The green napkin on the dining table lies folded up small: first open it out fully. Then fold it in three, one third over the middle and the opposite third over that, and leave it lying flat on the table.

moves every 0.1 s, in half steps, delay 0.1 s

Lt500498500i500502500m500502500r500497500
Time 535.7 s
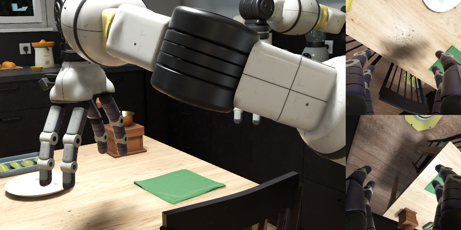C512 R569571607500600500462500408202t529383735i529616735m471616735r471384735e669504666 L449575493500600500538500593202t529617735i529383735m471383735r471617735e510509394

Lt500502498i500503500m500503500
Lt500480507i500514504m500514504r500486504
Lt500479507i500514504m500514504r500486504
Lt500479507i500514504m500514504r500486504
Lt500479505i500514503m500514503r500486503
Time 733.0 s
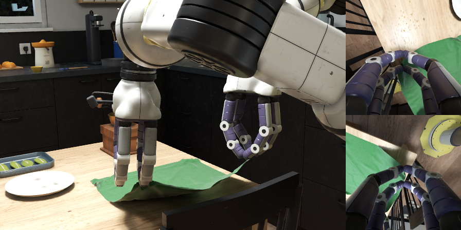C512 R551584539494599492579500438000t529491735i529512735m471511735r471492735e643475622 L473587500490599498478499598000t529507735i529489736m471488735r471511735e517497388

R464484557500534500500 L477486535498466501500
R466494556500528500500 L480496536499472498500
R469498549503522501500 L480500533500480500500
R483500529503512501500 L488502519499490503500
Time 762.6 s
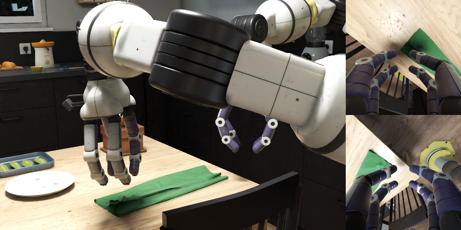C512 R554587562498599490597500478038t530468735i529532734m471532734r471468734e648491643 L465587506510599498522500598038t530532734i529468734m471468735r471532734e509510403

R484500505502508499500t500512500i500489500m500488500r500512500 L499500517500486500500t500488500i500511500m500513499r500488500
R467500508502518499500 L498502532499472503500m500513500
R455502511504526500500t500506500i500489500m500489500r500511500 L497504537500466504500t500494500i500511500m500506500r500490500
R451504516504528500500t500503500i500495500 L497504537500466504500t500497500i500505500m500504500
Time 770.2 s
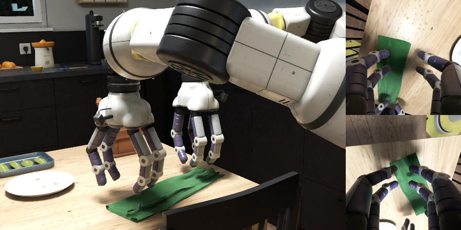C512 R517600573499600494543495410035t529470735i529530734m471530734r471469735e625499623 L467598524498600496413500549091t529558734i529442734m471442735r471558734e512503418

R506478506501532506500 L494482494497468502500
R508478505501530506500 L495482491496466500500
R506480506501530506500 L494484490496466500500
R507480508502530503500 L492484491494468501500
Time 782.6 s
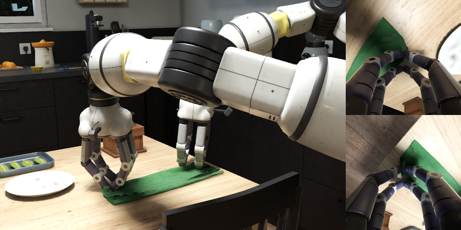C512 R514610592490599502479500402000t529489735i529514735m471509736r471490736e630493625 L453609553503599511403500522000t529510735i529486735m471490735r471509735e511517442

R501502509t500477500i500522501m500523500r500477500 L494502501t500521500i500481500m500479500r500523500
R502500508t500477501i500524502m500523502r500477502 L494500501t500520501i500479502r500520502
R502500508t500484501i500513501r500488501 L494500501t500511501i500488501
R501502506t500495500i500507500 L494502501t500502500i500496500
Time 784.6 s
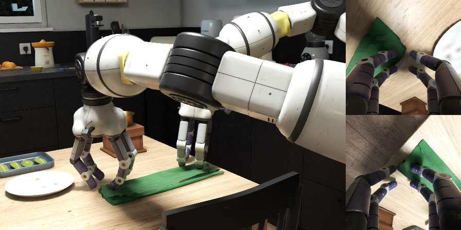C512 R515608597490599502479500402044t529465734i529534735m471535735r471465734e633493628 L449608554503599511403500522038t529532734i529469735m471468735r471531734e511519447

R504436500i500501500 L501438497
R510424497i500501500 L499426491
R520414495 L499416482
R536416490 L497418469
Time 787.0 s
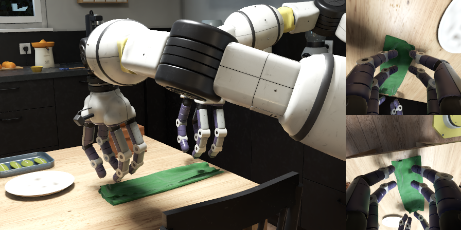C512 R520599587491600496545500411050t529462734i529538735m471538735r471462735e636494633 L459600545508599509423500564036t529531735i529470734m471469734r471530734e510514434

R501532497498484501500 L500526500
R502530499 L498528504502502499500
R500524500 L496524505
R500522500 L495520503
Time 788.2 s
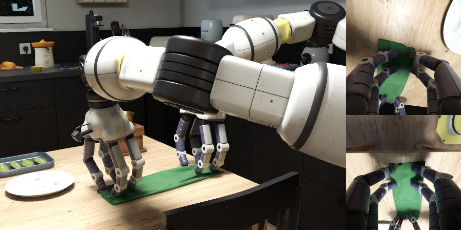C512 R520610586491599494553500415050t529462734i529537734m471538735r471462735e633501635 L457610546508599509427500568035t529530734i529470734m471469734r471530734e508520436

R502504499t500494500i500507500m500506500r500494500 L498502501t500508500i500493500m500494500r500507500
R502504496t500491500i500510500m500508500r500492500 L497502502t500509500i500491500
R502504496t500491500i500511500 L497502502t500509501i500491501
R502502496t501493501i500509501m500503500 L497502502i500493501
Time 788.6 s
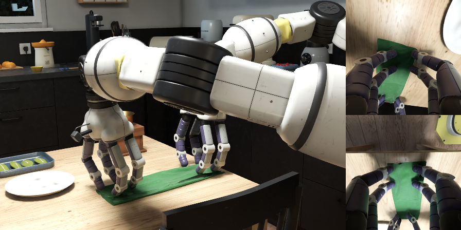C512 R520610586491599494553500415061t529456734i529543734m471544735r471457735e633501635 L457610546508599509427500568047t529538734i529465734m471464734r471536734e508520436

R504502495i500507501 L496502505i500497501m500501500r500499500
R504502495t500498500i500503501m500498500r500501500 Lt500498500i500504500m500506499r500494499
Rt500504499i500495500m500494499r500506499 L497502502t500493498i500510498m500511497r500489497
Rt500509498i500489498m500489497r500511497 L498502501t500491497i500514496m500513496r500487496
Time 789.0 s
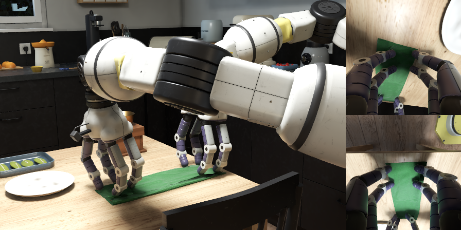C512 R521610585491599494553500415070t530452735i529547734m471544735r471455735e634500635 L456610547508599509427500568048t529538734i529464734m471466734r471534734e509521437

Rt500511498i500485497m500486497r500515497 Lt500494499i500509498m500507498r500492498
Ri500489498m500491498r500510498 Lt500498501i500502501m500501501r500498501
Rt500504500i500496500m500496500r500504500 Lt500501502i500498502m500497502r500502502
R499500498i500500501m500500501r500500501
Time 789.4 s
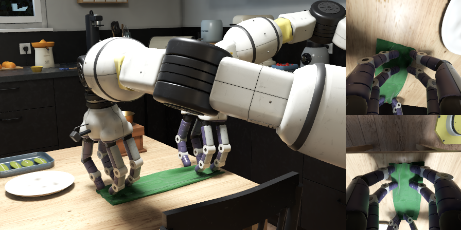C512 R521610585491599494553500415045t530463733i529533732m471531732r471469732e634500635 L456610547508599509427500568032t529531733i529474732m471474732r471525732e509521437

Rt500500501i500502502m500502502r500498502 Lt500500501i500499501m500499501
Li500498501m500499501r500502501
Ri500502501m500502501r500498501
R500502500 Lr500501501
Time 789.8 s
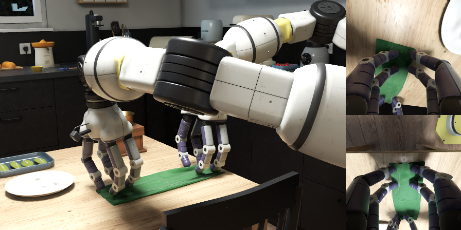C512 R521610585491599494553500415045t530463733i529534733m471533734r471467734e634500635 L456610547508599509427500568033t529531734i529472733m471472733r471527733e509521437

Rt500500501
Rt500499501i500502501 Lt500501500m500499500r500501500
Rt500496501i500506501m500506501r500494501 L498504501t500503500i500495501m500496501r500504500
R500504500t500490501i500511501m500512501r500488501 Lt500507500i500490501m500491501r500510500
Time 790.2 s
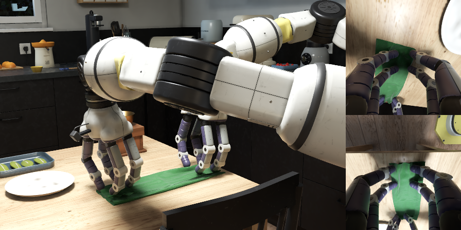C512 R521610585491599494553500415046t530463734i529535734m471534734r471466734e634500635 L456610547508599509427500568034t529531734i529472733m471472734r471528734e509521437

R502504499t500489501i500513501m500514501r500486501 L498504501t500508501i500488501m500489501r500511501
Rt500490500i500512501m500510500r500490500 Lt500507500i500489501
Rt500493500i500510501 L499504503t500506501i500490501
Ri500509501 Lt500505501
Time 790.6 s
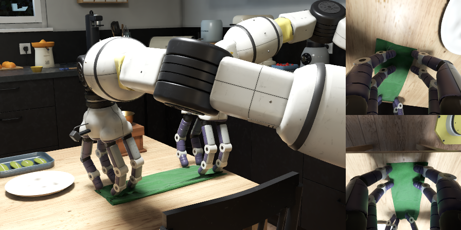C512 R521610584491599494553500415068t530452735i529545734m471548735r471452735e634500635 L456610547508599509427500568049t529538734i529463734m471461735r471539735e509521438

Rt500499500 L498504501500500500500t500504501i500493502
Rt500502500i500506501 Lt500504501i500494502
Ri500500501m500497500r500502500 Lt500504501
Rt500504499i500493499m500493499r500507499 Lt500499500
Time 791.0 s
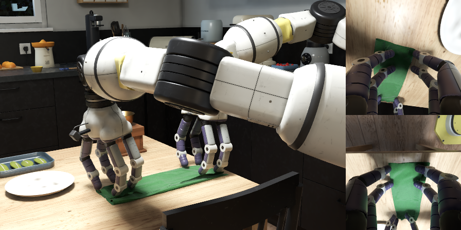C512 R521610584492599494553499415074t530450735i529550734m471549735r471452734e634500635 L456610547508599509427500568057t529542735i529459734m471460735r471539735e509521438

Rt500506499i500490499m500490498r500510498 Lt500498500
Rt500504499i500492499m500494499r500506499
Ri500496500 Lt500498500
Rt500501501r500500501 Li500497502
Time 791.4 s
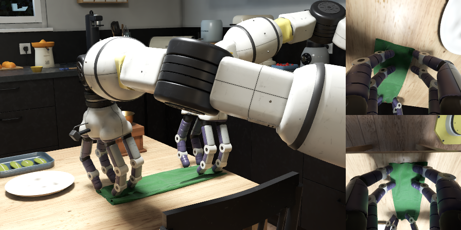C512 R521610584492599494553499415061t530455734i529541733m471540733r471460733e634500635 L456610547508599508427500568056t529541735i529459734m471460735r471539735e509521439

Ri500500501m500501501r500499501
Ri500501501
Ri500500501m500500501 Li500497501
Rt500501500r500501500
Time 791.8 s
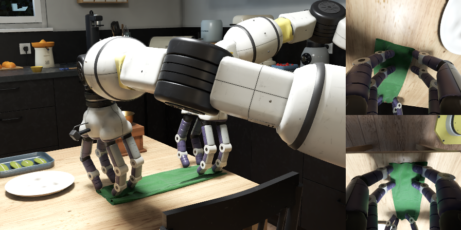C512 R521610584491599494553500415060t530456734i529542734m471541734r471459734e634500635 L456610547508599508427500568054t529539735i529460735m471460735r471539735e509521439

R499498498 L500500500
R499488498 L500488500e502488499
R500470500 L498470501
R501454502 L500450500i500501500
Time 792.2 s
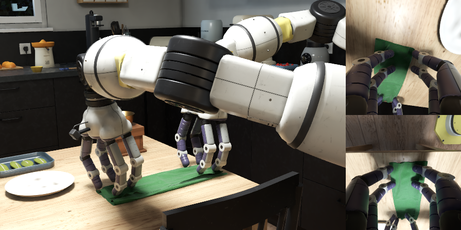C512 R521608584491599494553500415059t530457735i529541734m471541734r471460734e634500635 L456608547509599508427500568057t529539735i529457736m471460735r471539735e509520439

R503440501t500494500i500507500m500508500r500491500 L498438497i500503499
R505428501 L495426491
R513416502e523456491 L492412484
R524410504e530454496 L490406471
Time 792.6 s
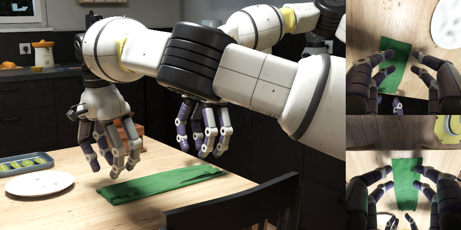C512 R522594584491599494553500415070t530451735i529547734m471547735r471453734e637495635 L455593546508599509427500568054t529539735i529460735m471460735r471539735e511514438

R536412506i500501500 L483412457
R550418509 L476422442
R562428509 L471432433
R567442511 L469446430
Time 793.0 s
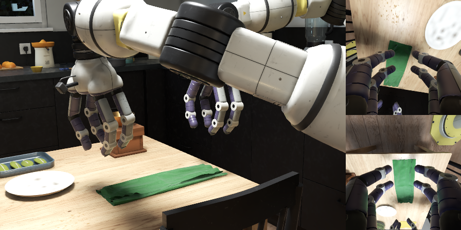C512 R531575586490599494553501415072t530451735i529548734m471548735r471451734e646485636 L451575536508599510427499568054t529539735i529460735m471460735r471539735e512507433

R564458513 L471462433e502482468
R557470510 L476474442
R539482507 L483484461
R518492503 L490494480
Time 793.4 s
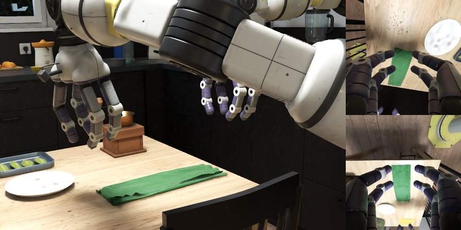C512 R544567588489599495553501415072t530451735i529548734m471549735r471451734e659478642 L445566522508599510427499568054t529539735i529460735m471460735r471539735e513503425

hold
hold
hold
hold
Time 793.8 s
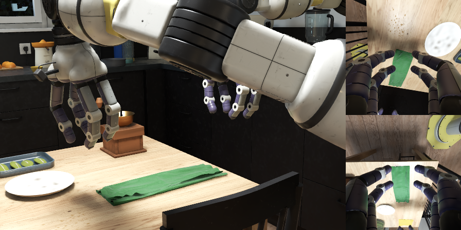C512 R545566588491599494553500415072t530451735i529548734m471549735r471451734e660478643 L445566521508599509427500568054t529539735i529460735m471460735r471539735e512503424

hold
hold
hold
hold
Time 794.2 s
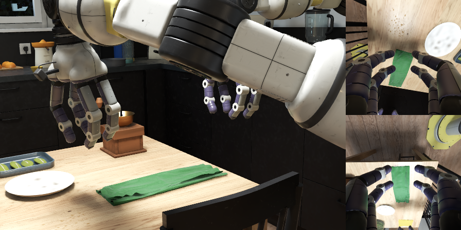C512 R545566588491599494553500415072t530451735i529548734m471549735r471451734e660478642 L445566521508599509427500568054t529539735i529460735m471460735r471539735e513503424

hold
hold
hold
hold
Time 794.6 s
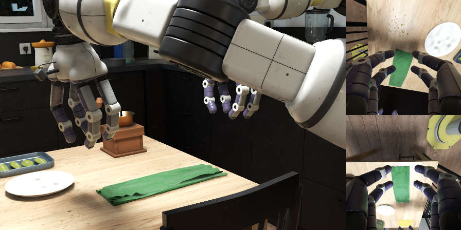C512 R545566588491599494553500415072t530451735i529548734m471549735r471451734e660478642 L445566521508599509427500568054t529539735i529460735m471460735r471539735e513503425

hold
hold
hold
hold
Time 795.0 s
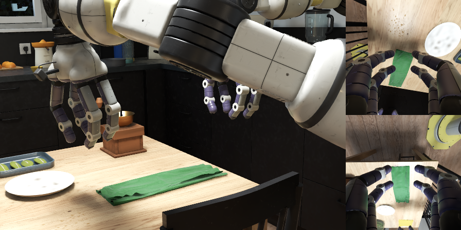C512 R545566588491599494553500415072t530451735i529548734m471549735r471451734e660478642 L445566521508599509427500568054t529539735i529460735m471460735r471539735e513503425

done
